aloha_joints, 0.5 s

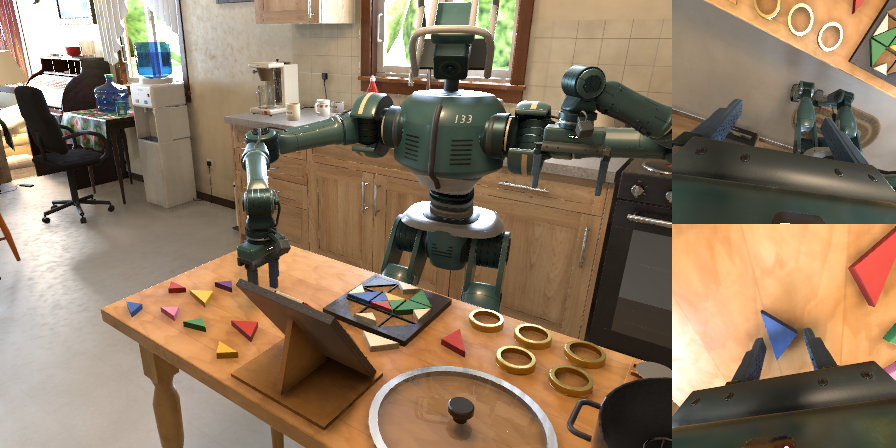R joints 83 43 -95 80 -94 79 -45, 533 -266 33, 0 0 -100, 99 -14 0, 53. L joints 114 84 -76 135 -60 114 -123, 255 318 282, 0 0 -100, 0 -100 0, 110. Torso joints 358. Base. Camera 1368 364 590, -82 -44 -36, -46 89 -1
[1.985, 1.472, -1.321, 2.348, -1.044, 1.992, -2.143, 1.00, 1.440, 0.758, -1.664, 1.399, -1.638, 1.376, -0.783, 0.49, 0.358, 0.000, 0.000, 0.000]

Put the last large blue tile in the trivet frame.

[1.985, 1.472, -1.321, 2.348, -1.044, 1.992, -2.143, 1.00, 1.422, 0.752, -1.667, 1.385, -1.642, 1.359, -0.788, 0.49, 0.358, 0.000, 0.000, 0.000]
